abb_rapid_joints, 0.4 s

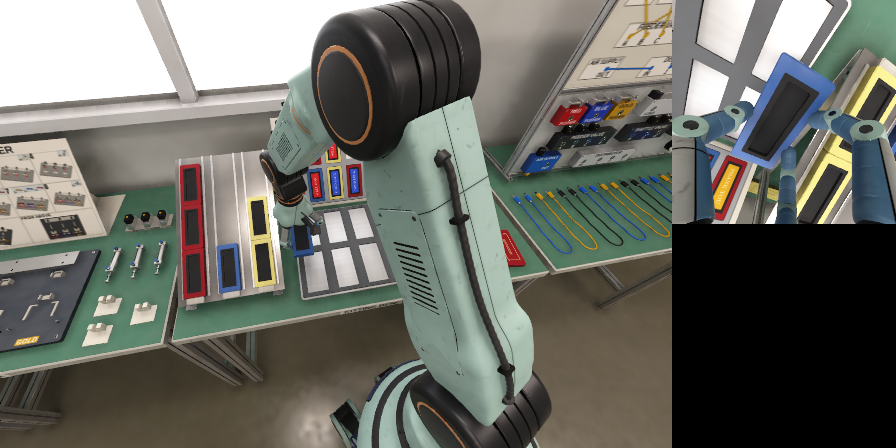R joints -2 23 109 -3 36 -63, 466 8 936, 6 -2 -100, 39 92 0, 58, tips 0 -43 147, 25 21 145, -26 22 145. Torso joints 280. Base. Head -34 51. Camera 36 168 1525, 53 -35 -77, -55 -83 0
MoveAbsJ [-1.7,23.3,109.3,-2.7,36.4,-63.2], vmax, fine, tool0;
g_MoveTo 57.5;
Set_thumb [0.0,-42.9,146.7];
Set_index [25.5,21.5,144.7];
Set_middle [-26.4,21.6,144.7];
Set_torso [280.0];
Set_base [0.0,0.0,0.0];
Set_head [-33.7,50.8];

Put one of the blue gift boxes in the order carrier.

MoveAbsJ [3.2,32.7,97.0,0.0,42.0,-70.3], vmax, fine, tool0;
g_MoveTo 42.7;
Set_thumb [0.0,-26.4,143.3];
Set_index [19.9,12.0,142.2];
Set_middle [-20.6,12.1,142.1];
